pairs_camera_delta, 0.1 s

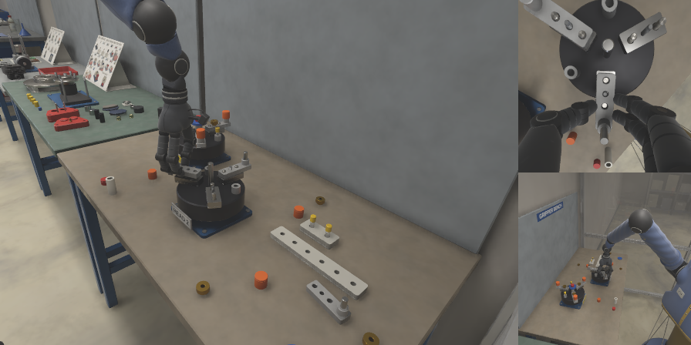R -213 -20 863, -5 87 49, -32 45 -84, 25, tips 0 -24 176, 15 23 178, -15 24 178. Base. Camera 540, 5 -88 -48

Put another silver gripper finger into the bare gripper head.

position x=+0 y=+6 z=+3 rotation rx=+0.1 ry=+0.1 rz=+0.0 grip=-15 thumb thumb_x=+0 thumb_y=+13 thumb_z=-5 index index_x=+0 index_y=-11 index_z=-3 middle middle_x=+0 middle_y=-11 middle_z=-3 | base forward=+0 left=+0 turn_left=+0.0
